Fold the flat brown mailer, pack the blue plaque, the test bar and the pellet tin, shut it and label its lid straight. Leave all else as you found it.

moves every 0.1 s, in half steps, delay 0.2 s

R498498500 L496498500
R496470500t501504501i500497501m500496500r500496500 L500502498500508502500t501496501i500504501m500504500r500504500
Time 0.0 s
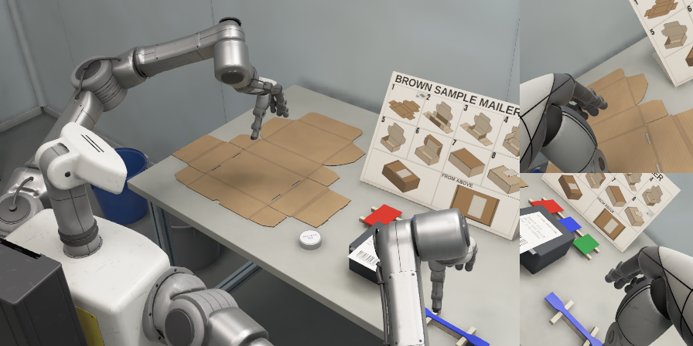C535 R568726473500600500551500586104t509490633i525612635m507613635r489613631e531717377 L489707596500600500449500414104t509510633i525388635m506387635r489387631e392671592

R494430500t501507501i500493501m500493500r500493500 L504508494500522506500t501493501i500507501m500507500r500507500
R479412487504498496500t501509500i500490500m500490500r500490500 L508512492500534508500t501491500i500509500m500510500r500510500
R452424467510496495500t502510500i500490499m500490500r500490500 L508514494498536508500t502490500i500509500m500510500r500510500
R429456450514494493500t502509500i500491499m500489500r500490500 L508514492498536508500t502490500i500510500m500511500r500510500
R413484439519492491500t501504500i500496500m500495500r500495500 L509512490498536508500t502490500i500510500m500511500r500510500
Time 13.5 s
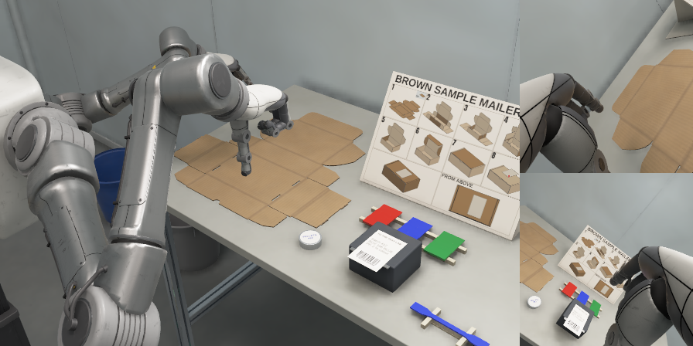C535 R490650482511598516561481576073t509490633i516612634m506547581r490544571e439661394 L459722664507599514411513456073t509510633i517388634m506453580r489456572e355712630

L447538511477462517500e502504496
L460526508483472513500
L472514504489484509500
L486506501
L494500500500498502500
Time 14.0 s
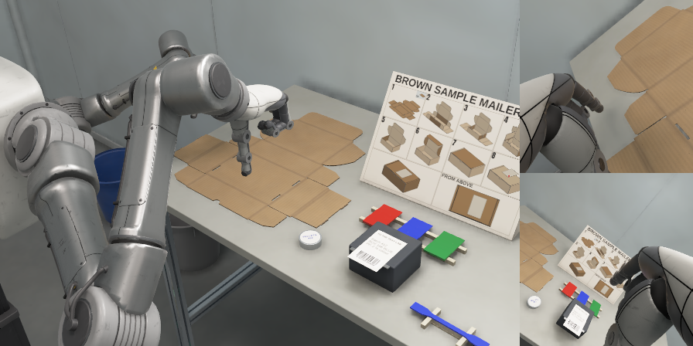C535 R490649482511598516561481576073t509490633i516612634m506547581r490544571e439661394 L445733667491599490432487428073t509510633i517388634m506453580r489456572e354714628

hold
hold
hold
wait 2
R502500496502502500500
R514504493504504500500e504516504
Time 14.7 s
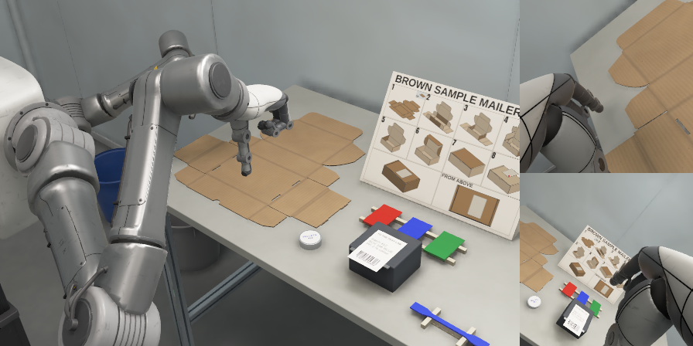C535 R490649482511598516561481577073t509490633i516612634m506547581r490544571e439661394 L444734667490599490433486428073t509510633i517388634m506453580r489456572e355714628

R529510486508508502500e506528508
R545518480512512505500e511544515
R559530477516518507500e511560519 L498500500
R571546478518520509500e518574529
R581564480517520513500e524584539
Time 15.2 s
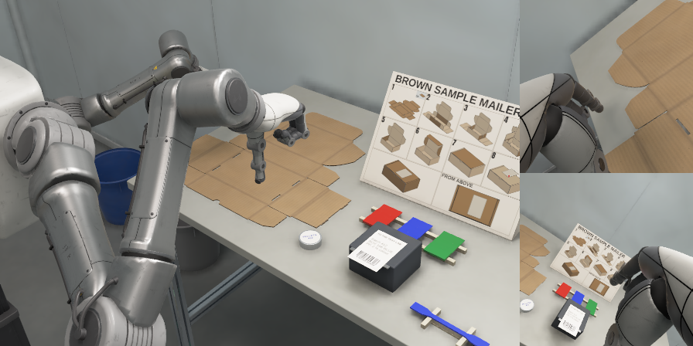C535 R498653479510597522567478571073t509490633i516612634m506547581r490544571e439667395 L444734667490599490433486428073t509510633i517388634m506453580r489456572e355714628

R589584489517522517500e531594552
R594604505515522519500e534600566
R595626527513520521500e540604580
R589642557509516523500e545602597
R579654588503510524500e550600615
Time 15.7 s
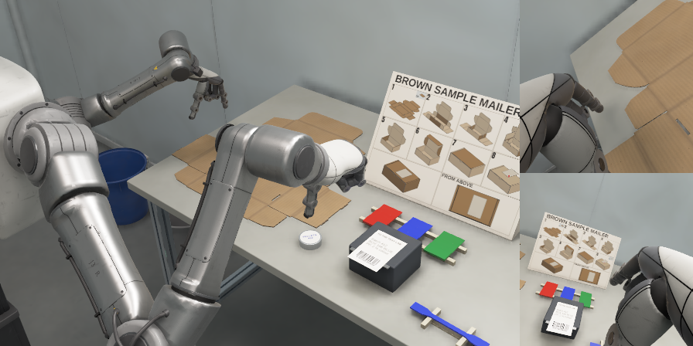C535 R520674477500594535582480554073t509490633i516612634m506547581r490544571e446689406 L444734667490599490433486428073t509510633i517388634m506453580r489456572e355714628

R565656624499504524500e553592631
R548652657493500522500e554582645
R528642686487494517500e554568655
R507620705481488513500e549550663
R488598716478484507500e545534667
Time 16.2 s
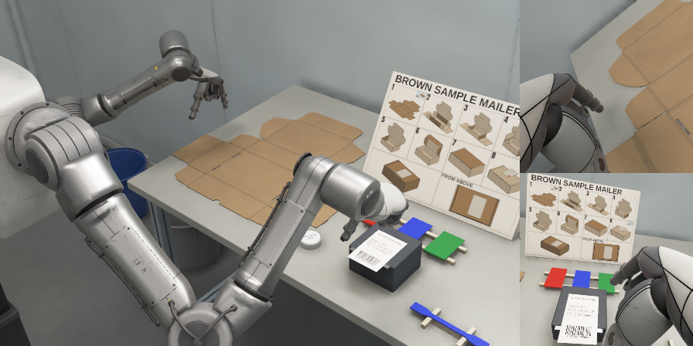C535 R538713506480591536586499550073t509490633i516612634m506547581r490544571e459713436 L444734667490599490433486427073t509510633i517388634m506453580r489456572e354714628

R472574715476482501500e537518664
R461552708474478493500e530506658
R451530696475478487500e524494650
R448510675477478483500e517486635
R448498651479480481500e511482621
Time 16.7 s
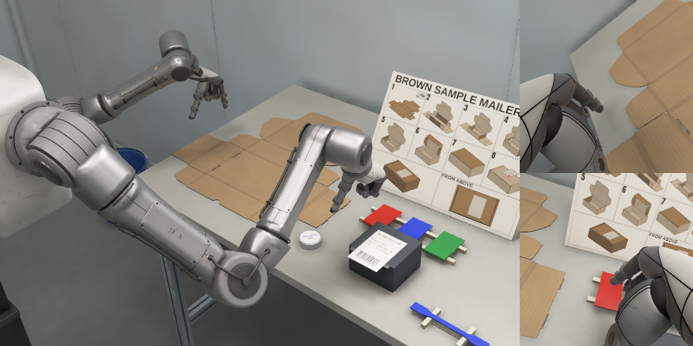C535 R533735558472595512577514563073t509490633i516612634m506547581r490544571e470720476 L444734667490599490433486427073t509510633i517388634m506453580r489456572e354714628

R453490626483482481500e506478602
R459486600487486481500
R468484574489490483500
R475488549493492488500
R487492523
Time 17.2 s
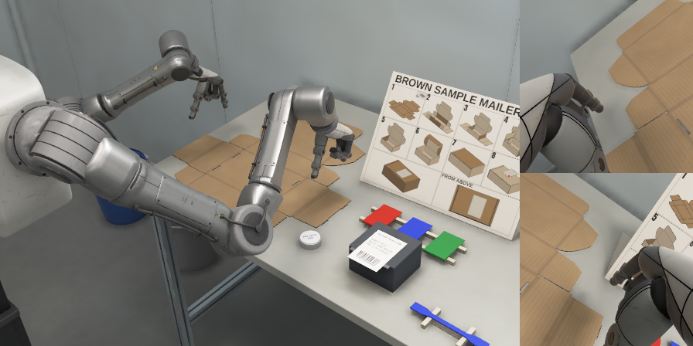C535 R523735591486599492568515571073t509490633i516612634m506547581r490544571e472715505 L444734667490599490433486428073t509510633i517388634m506453580r489456572e354714628

hold
hold
hold
R498498500
hold
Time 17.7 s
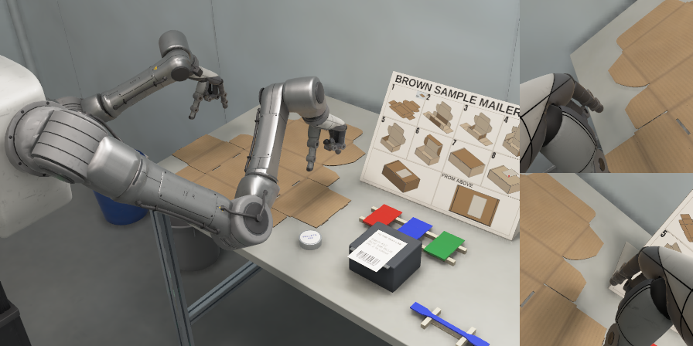C535 R521734596490599490567514573073t509490633i516612634m506547581r490544571e472714510 L444734667490599490433486428073t509510633i517388634m506453580r489456572e354714628

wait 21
R498526500 L498526498
R496556500 L496554498
R494572500 L494570498
R494568502 L494570498
R494568500 L496568498
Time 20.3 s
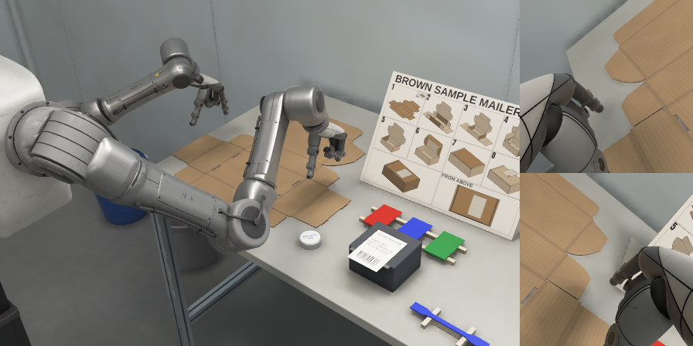C535 R520743596490599490567514573073t509490633i516612634m506547581r490544571e470717509 L444743667490599490433486428073t509510633i517388634m506453580r489456572e353717626

R496564500 L496566500
R496548498 L496548500
R496532498 L496532498
R496520498 L496520496
R494516498 L498518494
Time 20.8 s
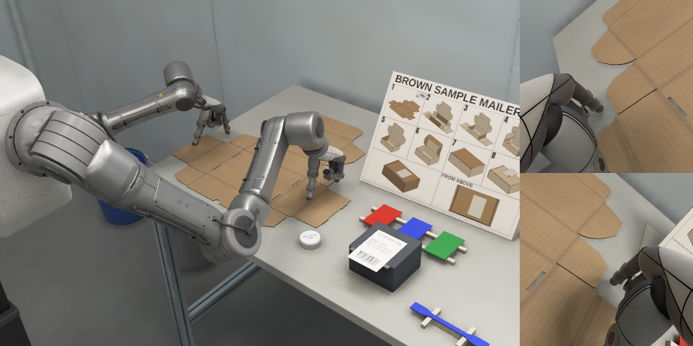C535 R520757596490599490567515573073t509490633i516612634m506547581r490544571e466720508 L444757667490599489433486428073t509510633i517388634m506453580r489456572e351720623

R482510497 L499510482
R470504496 L496504472
R460502492 L482500471
R459500488 L467500478i500501500
R455500484i501497501 L457502480500498500500
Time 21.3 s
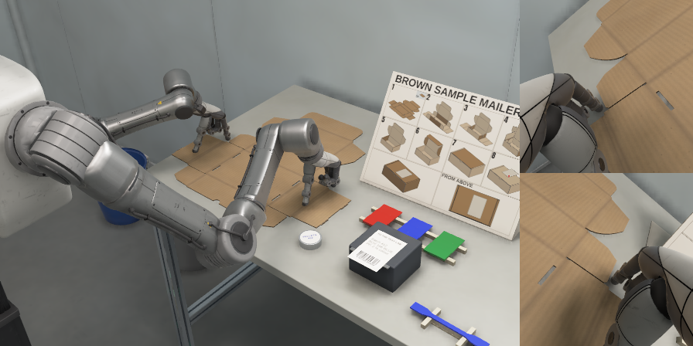C535 R516760596491599490567514573074t509490633i515614633m506547581r490544571e464723506 L443760663491599490433486427074t509510633i516386634m506453580r489456572e349723620

R451500479498498500500 L451502477e458518494
R449500475i502496502 L447502473i500502501
R449500475498498502500 L445500473
R447500473 L443500471498498502500i500504501
R446500469i501497501 L443498471
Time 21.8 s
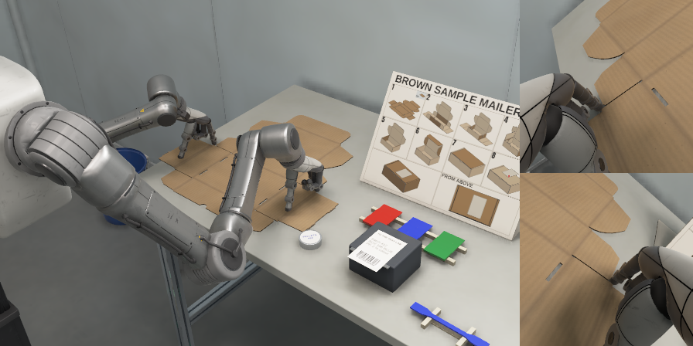C535 R505760591492599490567513573074t509490633i516614634m506547581r490544571e458728500 L432760657492599491433487427074t509510633i516385633m506453580r489456572e339728617

R444500467498498502500 L442500467i500504501
R444500469 L442500467
R443500471498498502500i501500500 L442500467498498502500
R445500471i501501500 L444500467
R449502471500498502500i501502499 L446500467i500503501
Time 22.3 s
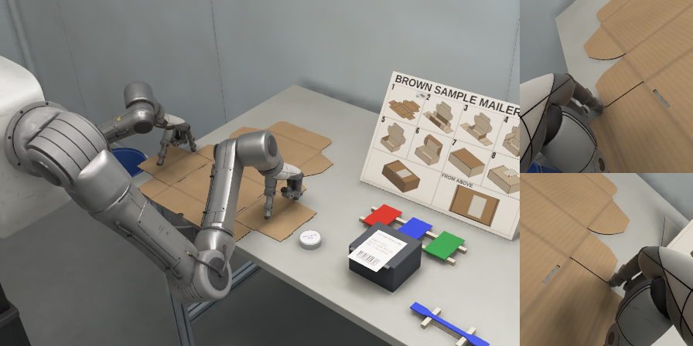C535 R491760584491599490566513574072t509490633i517609635m506547581r490544571e451733493 L418760649492599490434487426073t509510633i516389634m506453580r489456572e326733612

R452502469i500502499 L450500467i500504501
R454502469498498502500i500502500 L454500469i500505501
R455502474 L455500474500498502500i501505501
R461500478498498502500 L459500476i501505501e467502488
R467496480 L467496478i501505502
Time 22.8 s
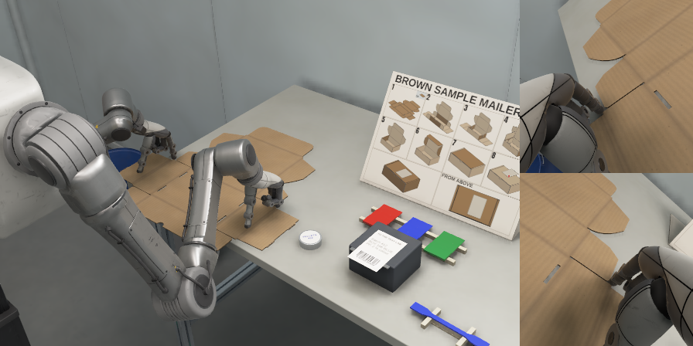C535 R479760577492599490565513575073t509490633i517613634m506547581r490544571e443737485 L405760641492599490435487425071t509510633i516392635m506453580r489456572e314737605

R485472487e510496497 L480472491i500506502
R500450494i500498501e525490511 L492450504i500505501
R506456498 L500456508i500497499
Li500491498
R500496500 Li500491498
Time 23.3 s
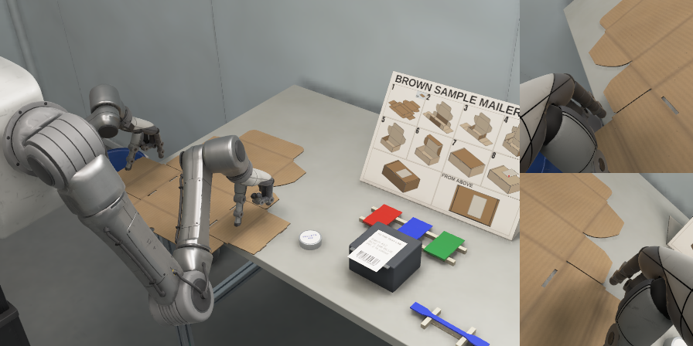C535 R475754574491599490565513575073t509490633i517613634m506547581r490544571e442738482 L399753639492599490435487425068t509510633i517399637m506453580r489456572e309737605

Li500495499
hold
hold
L500498498
R500500498 L502498498
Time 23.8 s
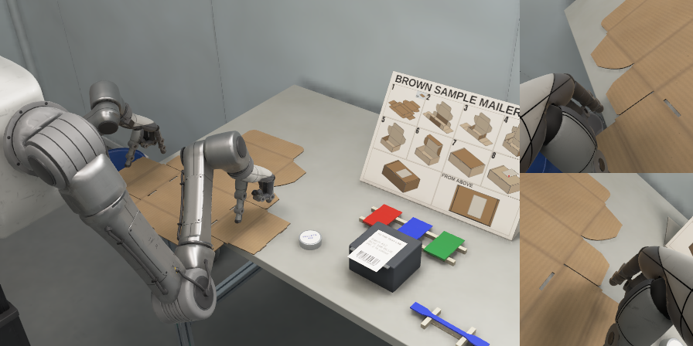C535 R475753574491599489565514575073t509490633i517612634m506547581r490544571e443737484 L399753639491599490435486425073t509510633i517388634m506453580r489456572e310736606

hold
hold
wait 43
R510466529 L501476484498510498500t500498501i499502501
R523436559t500502500i500499500 L502458468496522498500
R530426580 L504464456494532496500
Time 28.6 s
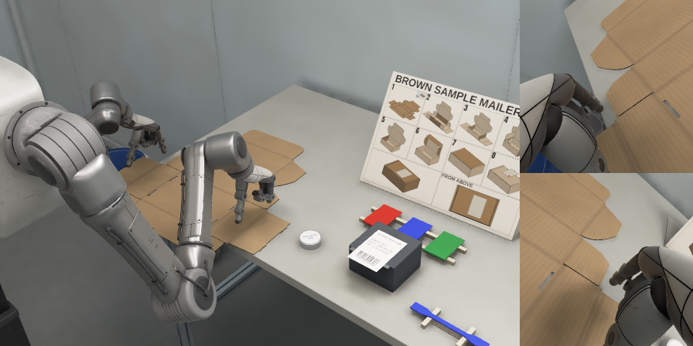C535 R476753574491599489565514575073t509490633i517612634m506547581r490544571e443737483 L400752639491599490435486425073t509510633i517388634m506453580r489456572e311736606

R530436584498500502500t501503500 L505486450492536496500t500500501i500501500
R529446592498498502500t501504501i500497501 L505496444492538496500
R529456600498498502500t500507502i499491502m500500499 L505500442492538496500t499495501i500504501m500500499r500500498
R531468600498500502500t500516502i500481503m500500497r500500498 L505502444490538495500t500499500i500497499m501500500r500500499
R533474600498500502500t500502500i500498500m501500500r500499500 L505502446490538495500t500498500i500497499
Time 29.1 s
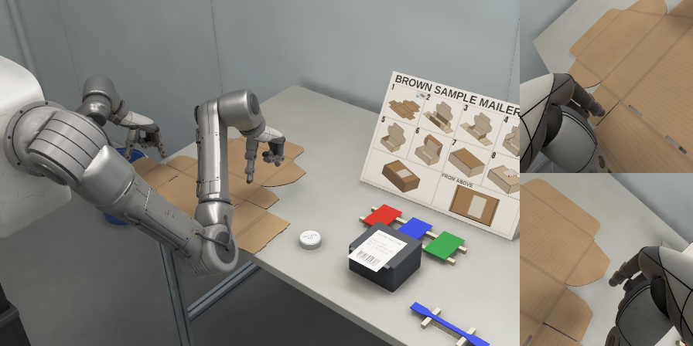C535 R483737596489599488564516575067t509495634i517609635m506547581r490544571e454729507 L401747627491599488416486448067t509508634i516396637m506453580r489456572e309735608

R533474600498500502500t500501499i500501499m500500501r500500501 L505502446490540493500t499495501i500499500m500500499
R531472602498498502500i500502498 L507504446492540494500t500500499i500494499m499500500r500500501
R526472604498498502500t501504499i500494499e527416586 L505504444492538494500t500499499i500497498
R526472606498500500500t501507498i500492497e530406582 L505502444492538496500t500499499i500498499m500500501
R526472604498500500500t502509495i500491494e524396579 L507500442490538495500i500499499
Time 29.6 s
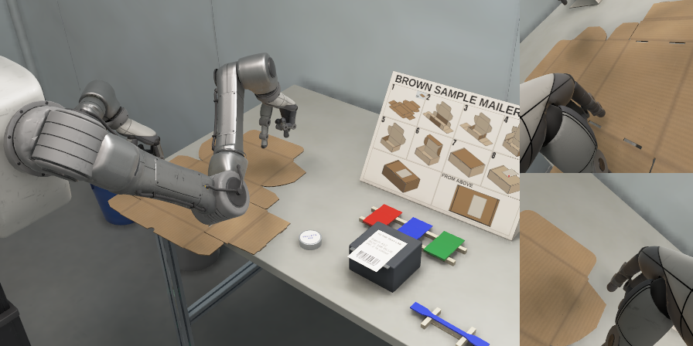C535 R492731622486598483562522575055t511502634i516599636m506547580r490544572e461713532 L403748614490598484403487480063t510503634i516395636m506453580r489456571e306734609

R529474600500500502500t502510492i500495495e512390583 L507500444490538495500t500498500
R529474594500500502500t503510490i500496495e491384588 L505500446492536496500
R525478587500500502500t501504495i500495495e469376592 L505502450492534496500t500498500i500493498
R519480563t501503497i500495495e466394574 L505502452492534494500t500490501i500501500m500500499r500500499
R512486529t500501502i500497500r500500499 L505502450492536494500t500499500i500493498m500499500r500501500
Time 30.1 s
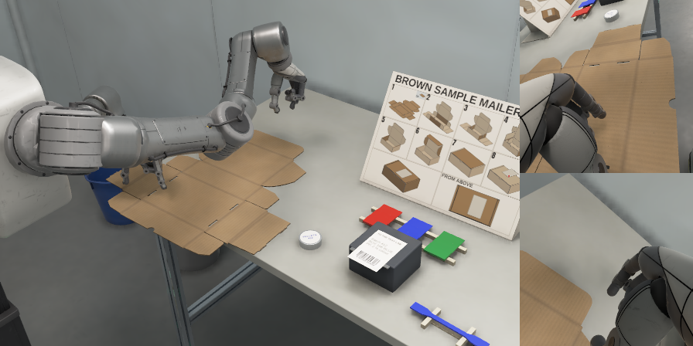C535 R498724648483596479561527574033t514517624i516587628m506547580r490544572e464686554 L404748600488598482401490513059t510501634i516399637m507453580r489456571e306733611

Rt500508501i501492500m500500497r500500497 L505502446492536496500t500500499i500495498
Rt500499500i500499498m501500500r500499500 L507502444492538496500i500497498m500500501
Rt499499500i500500499r500500501 L507500444492538496500t500499500i500503498r500499500
Rt500507497i501494496m500500499r500500499 L507500446492538496500t500492501i500499500m500500499r500499499
Rt500500498i499501499m499500501r500500501 L504500456494530496500t500499501i500491498m500500499r500499500
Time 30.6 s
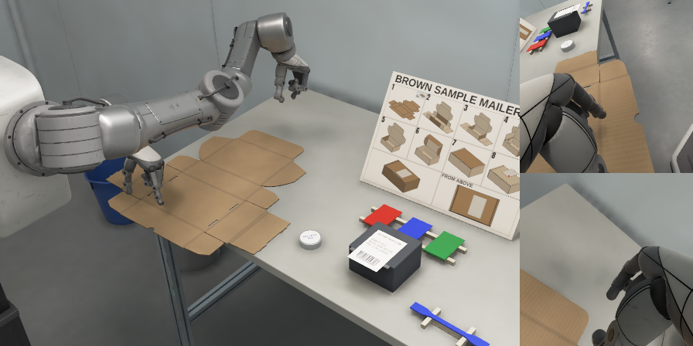C535 R501723655483596480561527574027t515520624i517580624m507547579r490543571e460672564 L406749587486597480411497545055t511498633i516400638m507453580r489457571e310732614

Rr500500501 Lt500501500i500494499
Ri499505501m500500501 Li500501499m500500501
L500498498498500500500i500507499
L500500498i500503500r500501500
Li500503500
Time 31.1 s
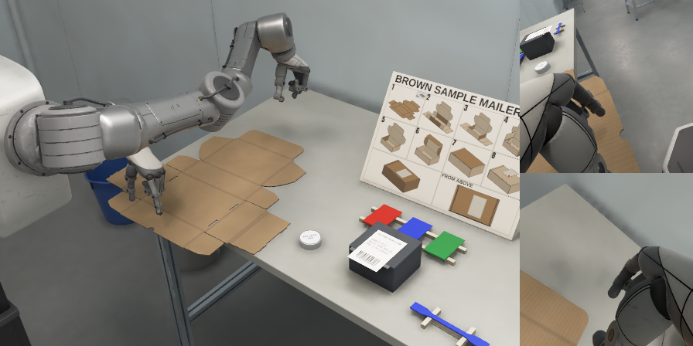C535 R501723655483596480561526575029t515519622i516582623m506547580r490544572e461672563 L406750581485597479419500559055t511496634i516397636m507453580r489456571e314732615

Lt500491500i500509501m500500499r500500499
Lt501480500i501519501m500500496r500500497
R496496492 Lt500502500i500498499m500501500r500500501
Lt499508500i500493499m500500501r500500501
Lt498512500i499490499m500500502
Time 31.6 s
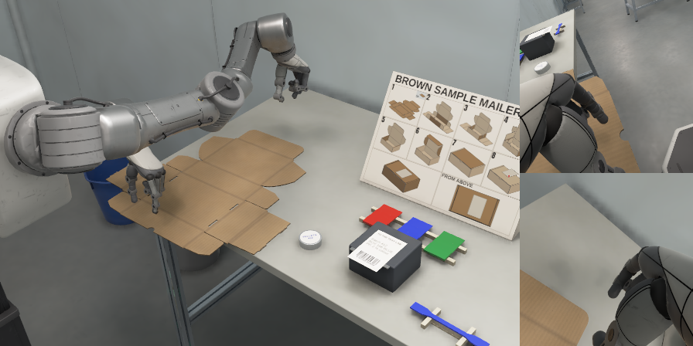C535 R501723655483596480561526574029t515519622i516582623m507547580r490544572e461672563 L407750581485597479419501559035t513484634i517412637m507453578r489457569e314732615

hold
hold
R494498498 L496536496
R492498498 L492570494e478514471
R494498498 L492568494
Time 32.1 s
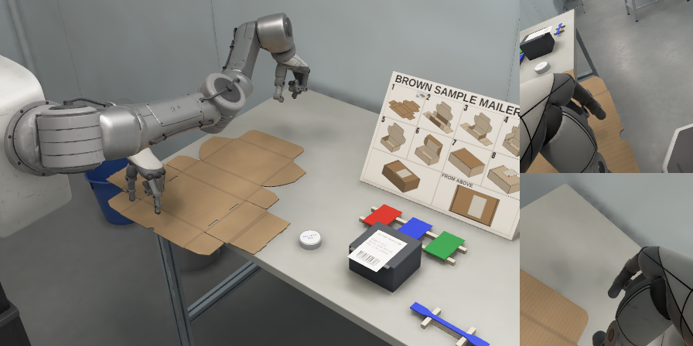C535 R500723654483596480561526574029t515519622i516582623m507547580r490544572e461673563 L407750581485597479419501559053t511497634i516401636m507453580r489457571e314732615

L498538496
L502524498
L504522498t500499499
L502524498
L500524498
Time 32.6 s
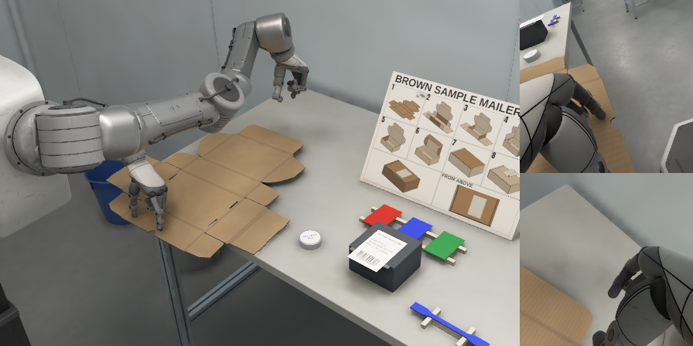C535 R500723655483596480561526574029t515519622i516582623m507547580r490544572e461673563 L406763580485596479419500559054t511498634i516401636m507453580r489457571e310734610

L498524498
R498502494 L498522498
R498528496 L498514498
R498556496
R496572496
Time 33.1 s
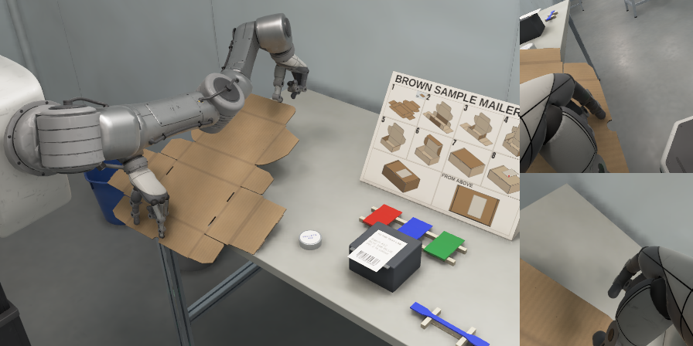C535 R500723655483597480561526575029t515519622i516582623m507547580r490544572e461673563 L406769580485596479419501559053t511496633i516401636m507453580r489457571e309735609

R494572492
R487548483 Li500501499
R479524473
R476510465 Li500502500
R478506465 Lt500501500
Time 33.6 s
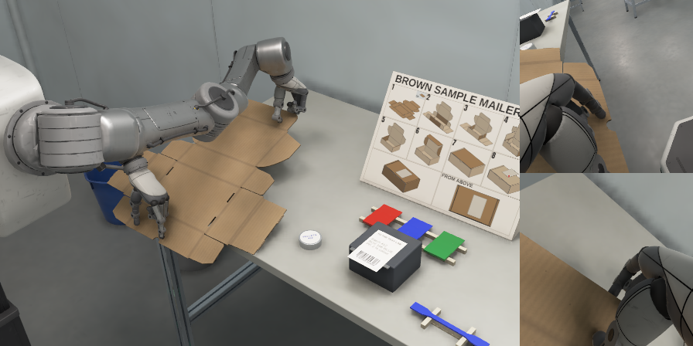C535 R498739653483596480561526574029t515519622i516582623m507547580r490544572e459682561 L406769580485597479419501559052t511496633i516401635m507453580r489457571e309735609

R483504477
Li499500500
Lt500500501i499499500
hold
R500500498 Li499499500
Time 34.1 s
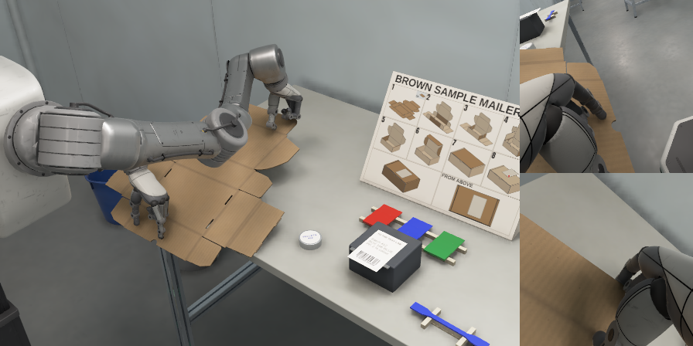C535 R495741648483597480561526574029t515519622i516583624m507547580r490544572e461690554 L406769580485597479420501559053t511497633i517403635m507453580r489457571e309735609

R504514502502498498500 L500494498t500501500i499499500
R508530506 L500488498
R508550508504500498500 L500484498i499499500
R508564508504500496500m500501501 L500482500t500499500i500503500
R508576506506500494500 L500482500t500494500i501508500m500500497r500500498
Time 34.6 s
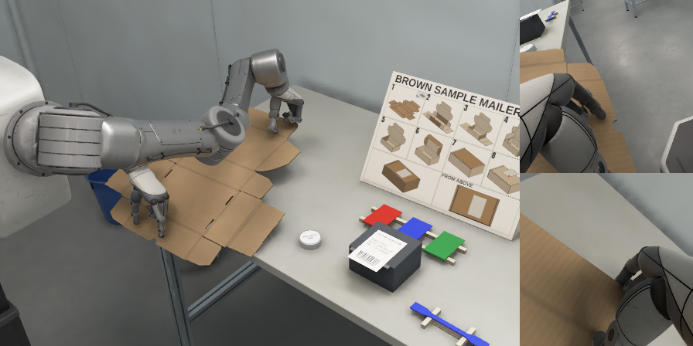C535 R496745650484597480561525575029t515519622i516582624m507547580r490544572e460689556 L406768580485597479419501559053t511497634i516402635m507453580r489457571e309735609

R506574504506500494500 L500482498t500491500i501510500r500500497
R504552500508500494500 L500476496t500501500i500496500m500500501r500500501
R502522498508502494500m500499499 L500466498500500500500
R500506496 L506442506t499505499e521492517
L515424519502498500500t500504499e532486530
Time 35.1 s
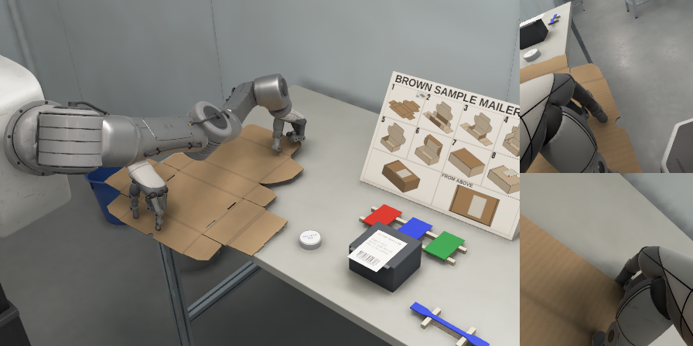C535 R497762652487598485562520576030t514519622i516582624m507548581r490544572e452689561 L406762580485597479419500559048t511494634i517405636m507453579r489457570e310734611

R498496496502500498500 L536438542504496498500t500502500i500498500e546480539
R498496496i500499499 L555466565506494496500i500498500e552478541
L564486580508494494500e552476537
L566492584508492494500t500501500i500498500
L564496582508492494500
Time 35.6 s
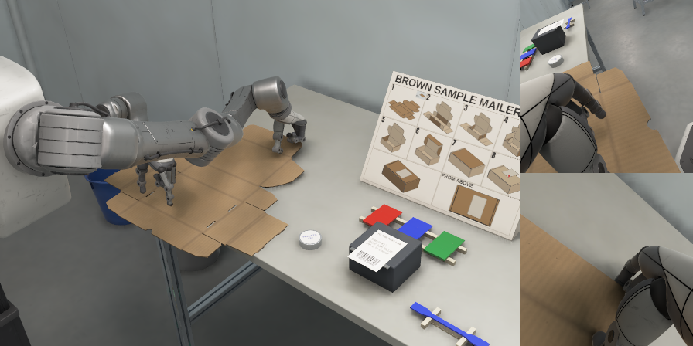C535 R498762652489598486562518576029t514519622i516582623m507547580r490544572e453692559 L415750591487597482417500556056t511499634i516400636m507453580r489456571e319730618

L562496577510492495500t500502500i500498500
L562496575510492495500
L562496577510492495500t500502500i500498500
Ri500501500 L564496578510492495500
L564496578510492493500t500502500i500498500e553474517
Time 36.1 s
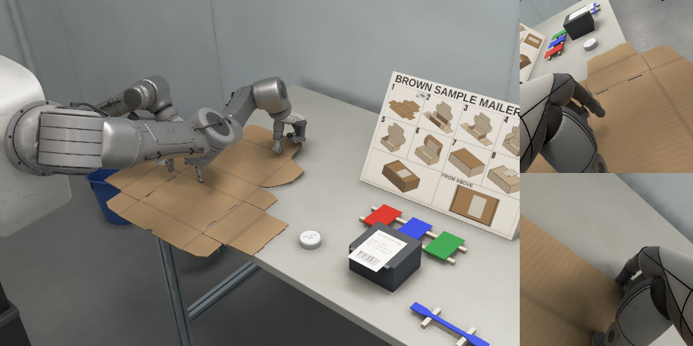C535 R498762652489598486562518576029t514519622i516582623m507547580r490544572e453692559 L433749614492599488413499550060t510501634i516397635m507453580r489456571e333722627

Rt500501500 L564496578510492493500i500499500e555474513
L564496578510492495500t500502500i500499500
L564496580512492495500
Ri500499500 L558504577510492495500i500499500
L543534560508494494500
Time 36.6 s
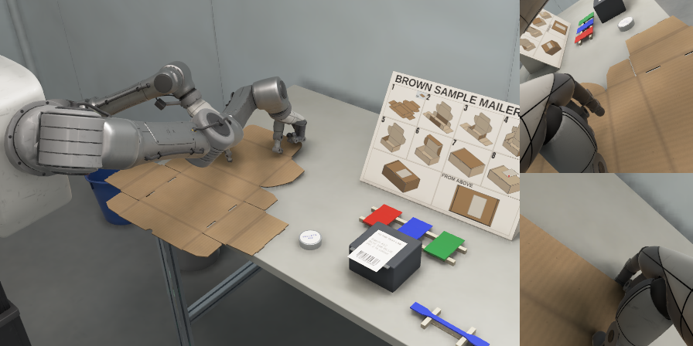C535 R498762652489598486562518576030t515519622i516583623m507547580r490544572e453692559 L448748633496600495411499545063t510503634i516395635m507453580r489456571e344716631

L528560540506496494500
L513556517
L504532504
L498520498
L498518498502500500500
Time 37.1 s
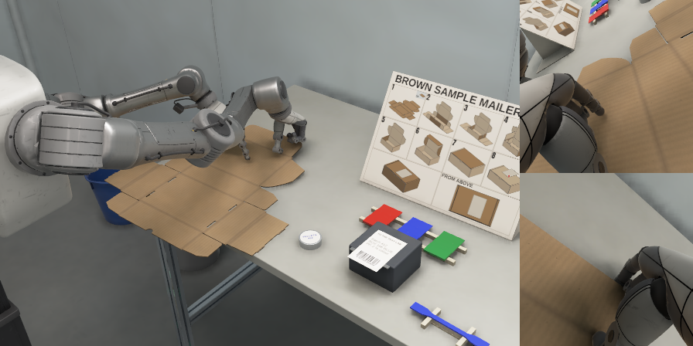C535 R498762652489598486562518576029t514519622i516583623m507547580r490544572e453692559 L457758645500600499409500542064t510504634i516394635m507453580r489456571e353712631

Ri500499501 L498518498
R496494496 L496518498
R493474490504498496500 L496518498
R487454481506498494500t500498501i500499500
R478448469508500494500
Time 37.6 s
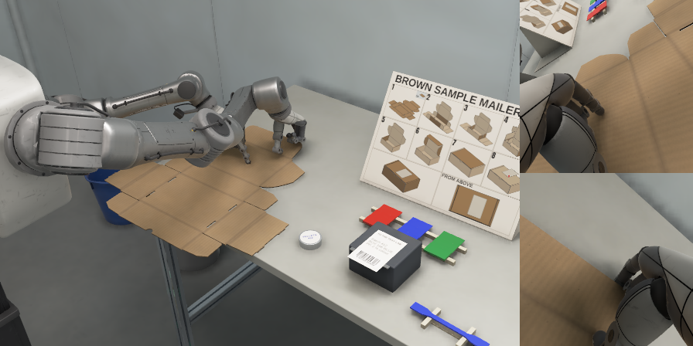C535 R498762652489598486562518576029t515519622i516584625m507547580r490544572e453692559 L457761645501600499409501542065t510504634i516393635m507453580r489456571e353713630

R468454460506500496500t499497502i500499501e529544437 Li500501500
R461464452t499495504i500501504
R457472450t500498502i501497502 Li499501500
R457488450498500502500t499496503i501498504
R459500452496500504500t499495505i502497505
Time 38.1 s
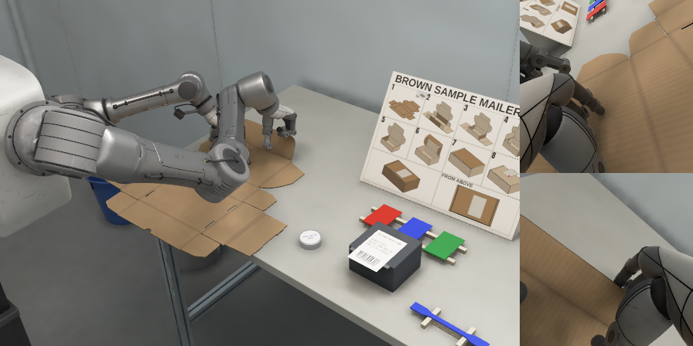C535 R491751643493599492563511577038t514515626i515592629m507547580r490544572e461705542 L458761645500600500409500542065t510505634i517394635m507453580r489456571e353712630

R472504468t499496504i501496505
Ri502493503 Lt500499500i498501500
R496504498i501493501
R500504504t501503497i501498501
R515500523500500500500t500504499i500496500r500500499
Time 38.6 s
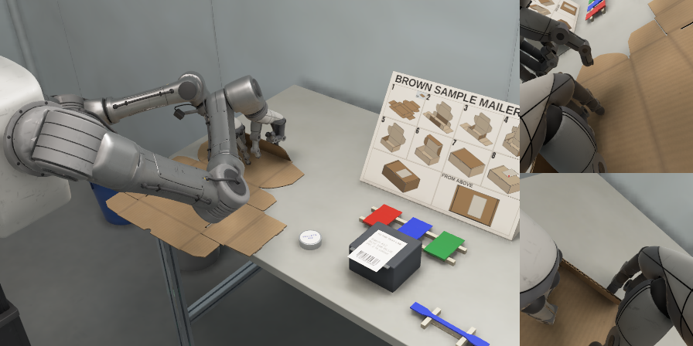C535 R484750635492599491563512577043t512511630i516593634m507547580r490544572e461712533 L457761645500600500409500542065t510504634i517393635m507453580r489456571e353712630

R534496542502500498500t500507500i500493500m500500498r500500498 Li498502500
R545496555t500505500i500492499m500500497r500500497 Li498502501
R547494555500500500500t500505499i501494499m500500497r500500497
R538474542t500503499i501495499m500500497r500500497
R527450527500500500500t500503500i501496500r500501498
